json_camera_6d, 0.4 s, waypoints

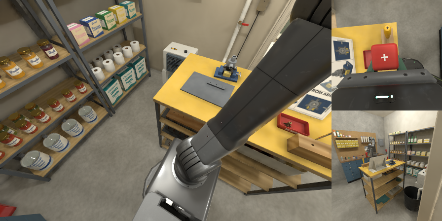R 631 36 425, 35 69 63, -49 71 -51, 42. Base. Head 29 54. Camera 1518, 0 -58 -81
{"arm": {"position": [0.631, 0.036, 0.425], "rotation": [0.796, 0.129, -0.591, -0.492, 0.707, -0.508], "gripper": 0.042}, "base": [0.000, 0.000, 0.000], "head": [0.500, 0.950]}

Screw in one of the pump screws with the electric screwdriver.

{"arm": {"position": [0.564, -0.094, 0.496], "rotation": [0.896, -0.095, -0.433, -0.191, 0.798, -0.572], "gripper": 0.029}, "base": [0.000, 0.000, 0.000], "head": [0.498, 0.948]}
